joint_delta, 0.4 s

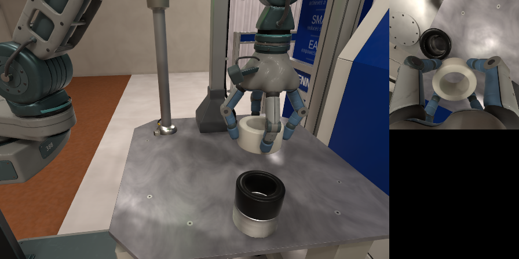R joints 21 -8 34 74 0 71 -93, 664 -164 160, 0 0 -100, 17 98 0, 81, tips 0 -49 157, 50 0 158, 0 51 158, -50 0 157. Torso joints 530. Camera 477 -564 380, 11 88 -45, 99 -13 -1

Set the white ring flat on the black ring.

R541517500486503514439485t500531489i452500479m500451478r548500479
